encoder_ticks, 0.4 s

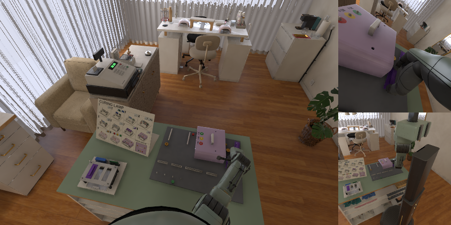R joints 50 26 51 13 -40 -22, 536 -473 33, 1 -1 -100, 81 -59 2, 36, tips 19 17 149, 20 93 150, 8 53 84, -13 48 74. Torso joints 838. Base. Camera 110 -13 990, 69 -11 -72, -16 -99 0
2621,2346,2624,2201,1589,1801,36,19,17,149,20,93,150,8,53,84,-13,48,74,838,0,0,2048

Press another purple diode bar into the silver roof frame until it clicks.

2621,2342,2638,2198,1579,1804,22,21,43,144,22,70,146,8,53,78,-13,49,71,838,0,0,2048
